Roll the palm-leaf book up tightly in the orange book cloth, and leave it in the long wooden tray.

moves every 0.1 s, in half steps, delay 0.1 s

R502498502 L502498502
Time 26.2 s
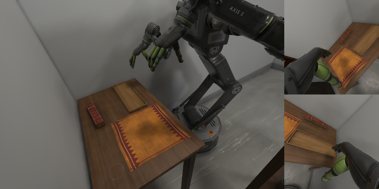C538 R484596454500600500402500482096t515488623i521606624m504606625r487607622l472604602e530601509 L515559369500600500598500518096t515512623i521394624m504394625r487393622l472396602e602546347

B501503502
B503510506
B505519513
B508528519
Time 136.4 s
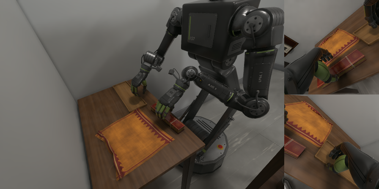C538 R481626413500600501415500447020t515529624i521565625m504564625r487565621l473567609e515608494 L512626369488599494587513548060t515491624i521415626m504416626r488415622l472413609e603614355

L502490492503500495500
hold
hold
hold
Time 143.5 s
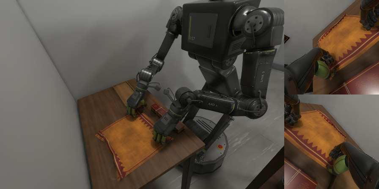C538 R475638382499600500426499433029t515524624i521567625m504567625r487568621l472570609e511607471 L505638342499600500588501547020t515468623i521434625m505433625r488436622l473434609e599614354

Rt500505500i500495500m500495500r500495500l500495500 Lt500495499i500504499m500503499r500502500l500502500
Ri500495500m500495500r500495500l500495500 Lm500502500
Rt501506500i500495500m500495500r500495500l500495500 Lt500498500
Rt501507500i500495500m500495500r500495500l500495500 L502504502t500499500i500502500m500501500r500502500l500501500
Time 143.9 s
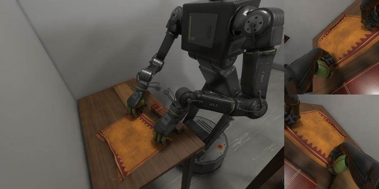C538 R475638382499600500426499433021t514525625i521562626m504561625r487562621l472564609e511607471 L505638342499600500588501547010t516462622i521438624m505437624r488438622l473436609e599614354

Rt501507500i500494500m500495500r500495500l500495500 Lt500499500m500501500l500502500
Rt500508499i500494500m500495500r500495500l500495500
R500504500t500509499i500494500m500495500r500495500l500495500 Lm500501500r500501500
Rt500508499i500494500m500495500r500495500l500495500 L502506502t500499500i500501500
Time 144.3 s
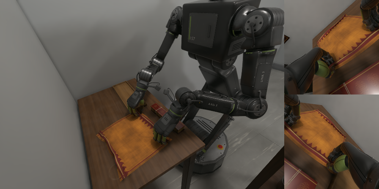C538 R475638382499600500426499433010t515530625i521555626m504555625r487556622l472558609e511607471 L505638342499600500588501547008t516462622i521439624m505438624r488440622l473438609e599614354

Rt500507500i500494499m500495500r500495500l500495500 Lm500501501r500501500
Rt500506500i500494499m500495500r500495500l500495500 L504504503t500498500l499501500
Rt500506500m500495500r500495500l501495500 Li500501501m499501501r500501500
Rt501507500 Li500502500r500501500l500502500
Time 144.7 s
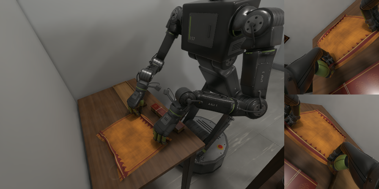C538 R475638382499600500426499433000t514537625i522549625m504549626r487550622l472552609e511607471 L505638342499600500588501547006t516460622i521440624m505439624r488441622l473439609e599614354

Rm500499499 Lt500498500m500501500r500502500
Rt501510497i499495498m500497498 Li500502500m500502500r500502500l500502500
Rt502515495i499493497m501496498 Li500502500
Rt502516494i499492497m501495498 Lt500498499r500502500l500502500
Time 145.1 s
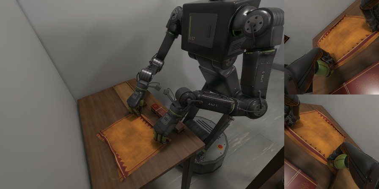C538 R475638382499600499426499433000t514537626i521548625m504548626r487547622l473549609e511607471 L505638342498600500588501547002t516459622i521442624m504441624r488443622l473441609e599614354

Li500502499m500501500
hold
Lt500498500i500502500
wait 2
Lt500497499i500502500m500501500r500501500l500501500
hold
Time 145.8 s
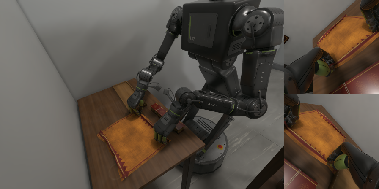C538 R475638382498600500426499433000t514537626i522548625m504548626r487547622l473549609e511607471 L505638342498600500588501547000t516458622i521443624m504443624r488445622l473443609e599614354

hold
Li500503499m500501500r500501500l500501500
hold
Lt500497499
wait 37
Rt502518494i498492497m500495498 Lt501495498i499503499m500501500
Rt502520493 Lt501493498i499504499
Rm500495497
Ri499491496 Lm500501500
Lt500493498i500504499r500501500l500501500
R499504504 Li500505499
Lm500502500
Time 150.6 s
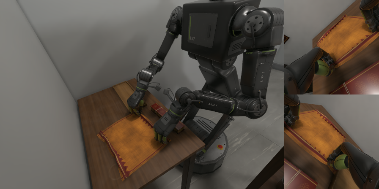C538 R475638382498600500426499433000t515538625i523548625m503548626r487547622l473549609e511607471 L505638343499600500588501547000t516457622i521444624m504445624r488446622l473444609e599614354

R500502502 L502504500r500501500l499501500
R500500502 L502502500t501492497i500506499r500501500
R500498502 L502500500i500506498m500502499r500502500l500502500
R502494502 L502494502
R502488502 L504490503t500491497
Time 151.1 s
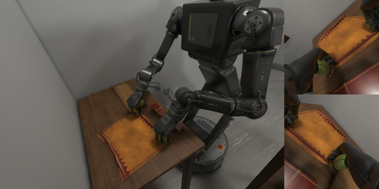C538 R475638382499600500426499433000t515538625i523548625m503548626r487547622l473549609e511607471 L505638342499600500588501547000t516458623i521445625m504446624r488448622l472446609e599614354

R502482502 L502484502m500502500
R500482502 L500482500
R500484502 L500482502
R500484500 L502484502i499507498
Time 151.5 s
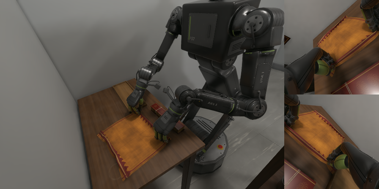C538 R475635382498600500426499433000t515539625i523548625m503548626r487547622l473549609e511607471 L505635342499600500588501547000t516457623i521444625m504446624r488449622l473447609e598613353

R502486500 L502488500
R502490500 L500490500r500501500l500501500
Lt501491496m500502499
R502498502 Lt501490496
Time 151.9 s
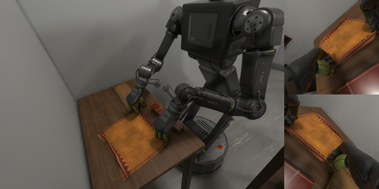C538 R475633382498600500426499433000t515539625i523548625m503548626r487547622l473549609e510606470 L505633342499600500588501547000t516457623i521444625m504447624r488449622l473447609e597613353

hold
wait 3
Le494506519
Le490512539
Le490512539
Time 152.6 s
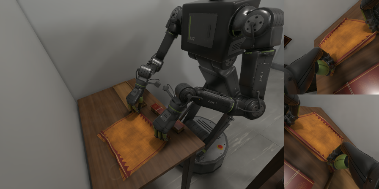C538 R475633382499600500426499433000t515539625i523548625m503548626r487547622l473549609e510606470 L505632342499600500588501547000t516457623i521444625m504447624r488450622l473448609e597614354

hold
hold
hold
hold
hold
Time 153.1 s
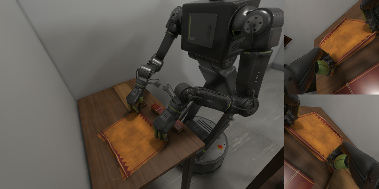C538 R475633382499600500426499433000t515539625i523548625m503548626r487547622l473549609e510606471 L505633342499600500588501547000t516457623i521444625m504447624r488450622l473448609e596615359

hold
R502496502 L504496501
R502494502 L504494501
R504492501e492494500 L504492501
R504488501 L504486501
R508482502500500498500e481488502 L506482501
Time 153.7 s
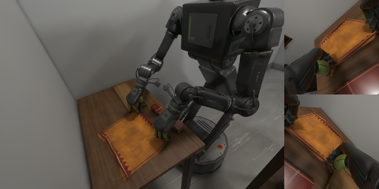C538 R475632382499600500426499433000t515539625i523548625m503548626r487547622l473549609e509606471 L505632342499600500588500547000t516457623i521444625m504447624r488450622l473448609e596615359

R510478502 L508478502
R512476502 L510476502500500498500
R516476501 L514474503
R520478504 L520476504
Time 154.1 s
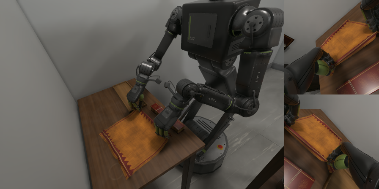C538 R477628382499600500425499433000t515539625i523548625m503548626r487547622l473549609e507604471 L506628342500600500588500547000t516457623i521444625m504447624r488450622l473448609e595615358

R525480507e496498501 L524480505
R529486510 L527486507
R530490512500500498500 L529490510
R532494513 L529490510
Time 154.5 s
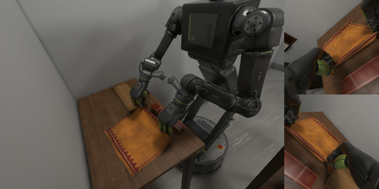C538 R482624383499600500425499433000t515539625i523548625m503548626r487547622l473549609e507604471 L511624343500600500588500547000t516457623i521444625m504447624r488450622l473448609e598615358

R532496513 L531492510
R530498514 L530494512
R530496514 L530494512
R530494514 L528496512
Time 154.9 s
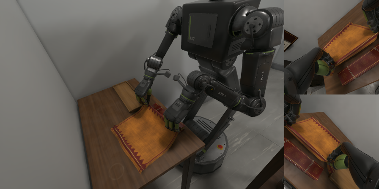C538 R489623386500600500426500433000t515539625i523548625m503548626r487547622l473549609e509606472 L518622345500600500588500547000t516457623i521444625m504447624r488450622l473448609e603615359

R530496514 L528498514
R527498516 L530500514
R526498515 L530500514
R527500516 L527498516
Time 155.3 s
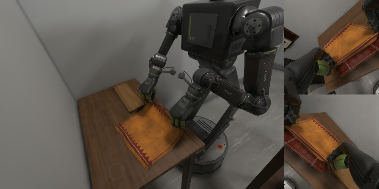C538 R495623389500600500426500433000t515539625i523548625m503548626r487547622l473549609e512608474 L524622348500600500588500547000t516457623i521444625m504447624r488450622l473448609e609616360

R527500516 L527498518
R526500515 L527498518
R524502515 L526500515
R520504512 L520504510
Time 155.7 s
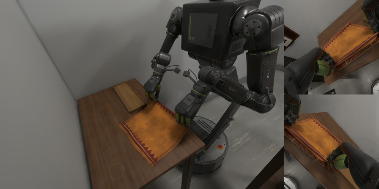C538 R501623392500600500425500433000t515539625i523548625m503548626r487547622l473549609e514609476 L530622351500600500588500547000t516457623i521444625m504447624r488450622l473448609e615616362

R515506509 L513508507
R507512504 L507510504
R500514500 L502512500
R498512500 L498512500
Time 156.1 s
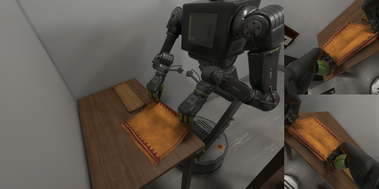C538 R504625393500600500426500433000t515539625i523548625m503548626r487547622l473549609e516610478 L533624353500600500588500547000t516457623i521444625m504447624r488450622l473448609e620615364

R498510500 L496510499
R496506499 L498506500
R496502499 L498502500
L498500500
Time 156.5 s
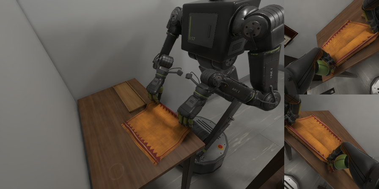C538 R504628393500600500426500433000t515539625i523548625m503548626r487547622l473549609e517611479 L533627352500600500588500547000t516457623i521444625m504447624r488450622l473448609e621615364

L498500502
hold
hold
hold
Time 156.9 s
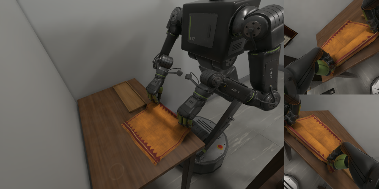C538 R503628393500600500426500433000t515539625i523548625m503548626r487547622l473549609e517611479 L532627352500600500588500547000t516457623i521444625m504447624r488450622l473448609e620615365

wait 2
R504502503t501516494i497493497m501497498r500501500l499502500 L504500503t501493497i500506498m500501499r500499500l499499500
R507504505t501505497i498502499m500505499r500508501l500506500 L507502505t500501499i500499499m500495500r499493500l499494500
R509504506t500493499i499512501m500514500r500515500l499515501 L509504506t499511501i500493500m500489501r499486501l499487500
R509504506t500489499i499516501m500512500r500517500l499518501 L511504506t499514502i500490501m500488502r500489500l501490500
R511502506t501486500i499516500m501514500l500512500 L511502506t499514502i500491501m500492501r500491500l500491500
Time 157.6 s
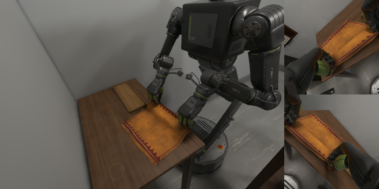C538 R505629393500600500426500433000t514539624i522552625m503553625r487554622l473555610e518611480 L533628353500600500588500547001t516459622i521443624m504442624r487444622l472442609e622615365

R511500506t500492500i499508499m501507500l501506499 L509498504t500507501r500495499l500494500
R507498505t500497500r500502500 L507498504
R505496505m500501500 L505496503
R504490503 L502490502
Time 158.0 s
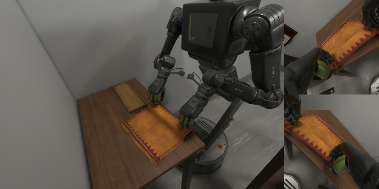C538 R506629394500600500426500433024t515527624i521566625m504565625r487566622l473567609e519612481 L535628354500600500588500547023t515472624i521434625m504435625r487434621l472432609e625614366

R502486502 L500484502
R500482502 L500482502
R498482500 L500482502
R498486500 L498486500
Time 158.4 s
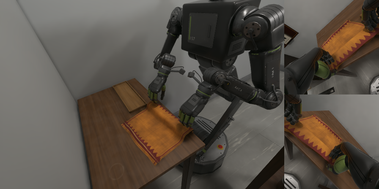C538 R507627395500600500426500433024t515527624i521566625m504566625r487566622l473568609e518611480 L535625354500600500588500547023t515472624i521434625m504434625r487434621l472431609e623615365

R498490500 L498490500
hold
R500496502
L500498502
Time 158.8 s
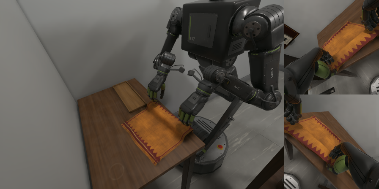C538 R506625394500600500426500433024t515527624i521566625m504566625r487566622l473568609e518611479 L535624354500600500588500547023t515472624i521434625m504434625r487434621l472431609e621615365

hold
hold
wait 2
R500500502 L500498502
Re493496503
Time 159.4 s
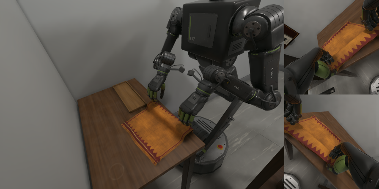C538 R506624394500600500426500433024t515527624i521566625m504566625r487566622l473568609e518611479 L535623354500600500588500547023t515472624i521434625m504434625r487434621l472431609e621615365

hold
hold
hold
Rt500487500i500513500m500514500r500514500l500514500 L500500502t500511500i500489500m500488500r500489500l500489500
R500498500498500500500t500475501i500525501m500520501r500524500l499522500 L498498502t500523500i500477500m500481500r501479501l500477499
